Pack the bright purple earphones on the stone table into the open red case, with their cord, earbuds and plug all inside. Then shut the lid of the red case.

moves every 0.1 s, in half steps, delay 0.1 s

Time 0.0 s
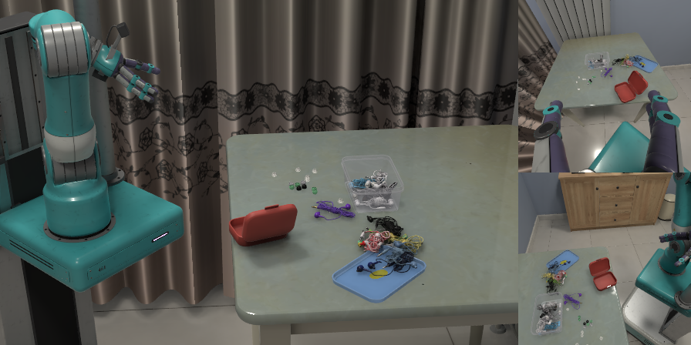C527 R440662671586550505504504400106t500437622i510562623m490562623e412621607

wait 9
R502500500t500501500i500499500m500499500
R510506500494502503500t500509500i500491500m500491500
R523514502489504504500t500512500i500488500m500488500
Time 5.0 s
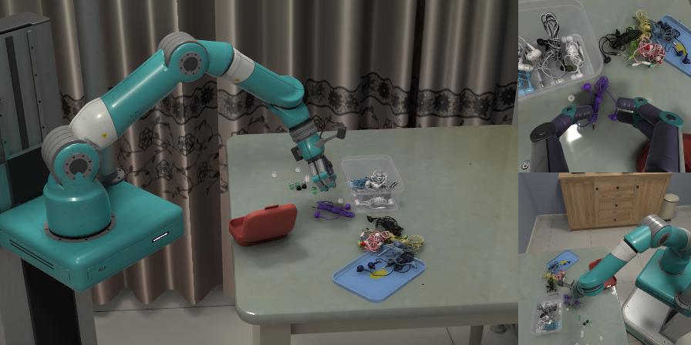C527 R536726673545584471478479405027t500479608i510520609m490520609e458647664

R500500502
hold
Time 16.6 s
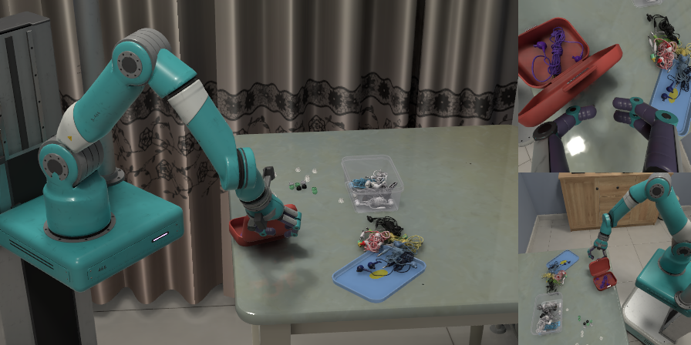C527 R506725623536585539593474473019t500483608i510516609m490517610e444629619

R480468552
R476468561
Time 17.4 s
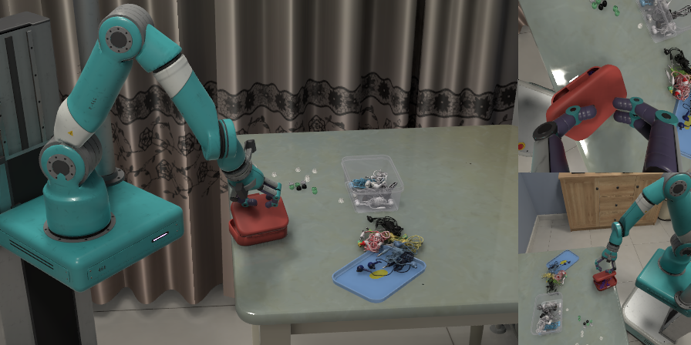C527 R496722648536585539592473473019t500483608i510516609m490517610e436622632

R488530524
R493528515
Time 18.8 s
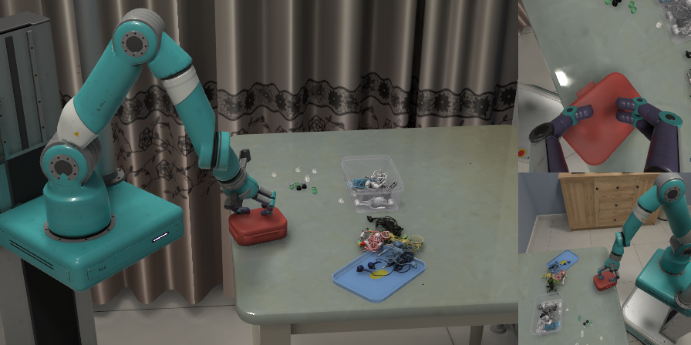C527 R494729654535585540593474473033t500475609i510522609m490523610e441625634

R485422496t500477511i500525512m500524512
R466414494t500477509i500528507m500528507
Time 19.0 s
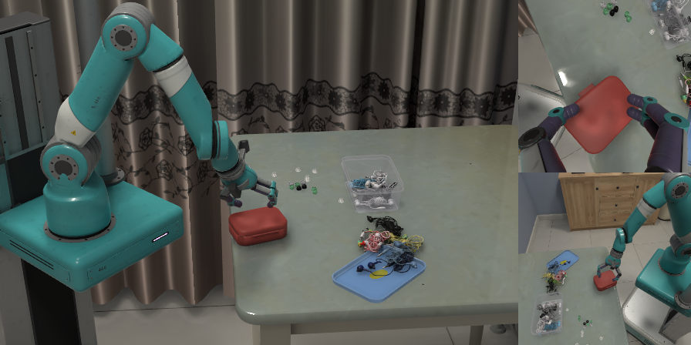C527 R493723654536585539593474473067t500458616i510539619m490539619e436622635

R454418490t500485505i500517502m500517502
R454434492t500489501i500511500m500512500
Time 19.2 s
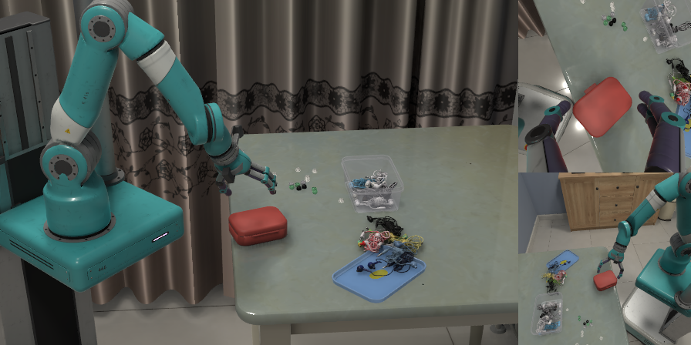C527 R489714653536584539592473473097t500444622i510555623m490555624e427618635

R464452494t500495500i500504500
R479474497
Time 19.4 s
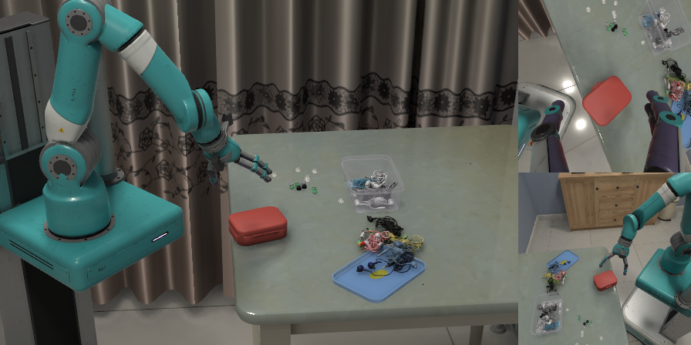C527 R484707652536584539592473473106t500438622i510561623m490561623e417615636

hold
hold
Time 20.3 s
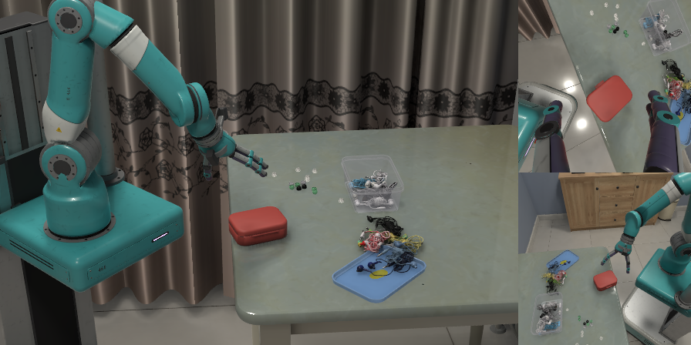C527 R483705652536585539593474473106t500436622i510562623m490563623e413614636

hold
hold
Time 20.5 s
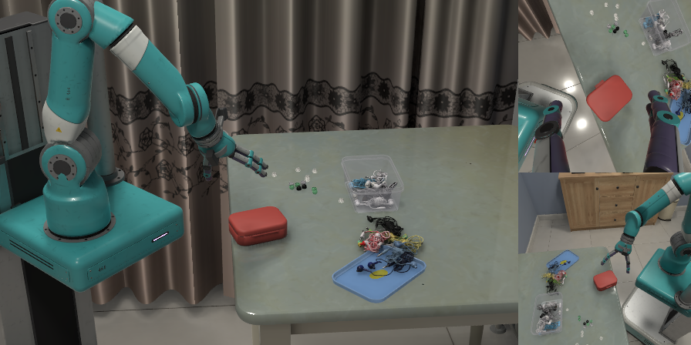C527 R483705652536585539593474473106t500436622i510562623m490563623e413614636

hold
hold
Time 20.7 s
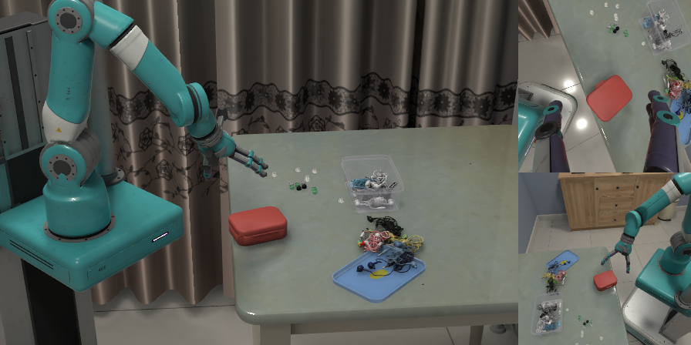C527 R483705652536585539593474473106t500436622i510562623m490563623e413614636

hold
hold
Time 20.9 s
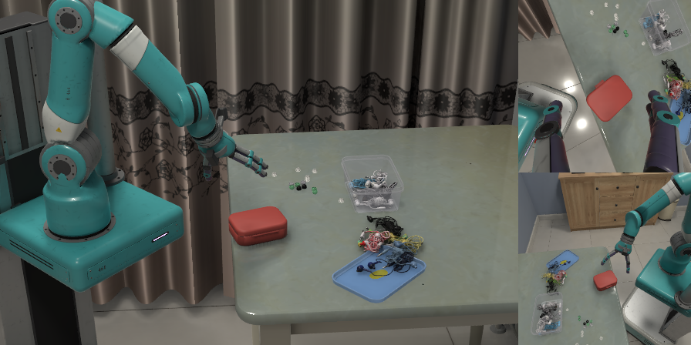C527 R483705652536585539593474473106t500436622i510562623m490563623e413614636

done
